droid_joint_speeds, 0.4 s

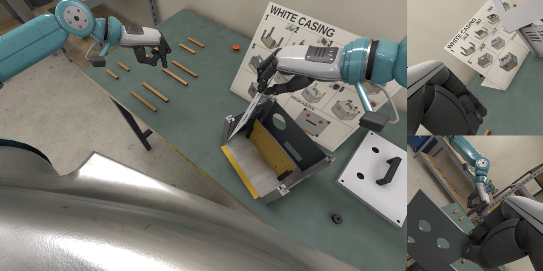R joints 73 38 -66 116 88 -48 -18, 411 10 1114, 14 36 -92, 4 93 37, 0, tips 16 40 124, 20 52 125, 4 52 125. L joints 19 69 -16 109 97 -46 -32, 470 308 1031, 22 -22 -95, -66 68 -31, 0, tips 21 -44 80, 18 -47 124, 6 -43 74. Torso joints 368. Base. Head 23 62. Camera 108 25 1406, 44 19 -88, 39 -92 0

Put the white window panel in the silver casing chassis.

[0.01, -0.12, 0.11, -0.25, 0.71, -0.47, -0.86, 1.00, 0.000, 0.000, 0.000, 0.000, 0.000, 0.000, 0.000, 0.000, 0.000, 0.00, 0.00, 0.00, 0.00, 0.00, 0.00, 0.00, 1.00, 0.000, 0.000, 0.000, 0.000, 0.000, 0.000, 0.000, 0.000, 0.000, 0.000, 0.000, 0.000, 0.000, 0.00, 0.00]
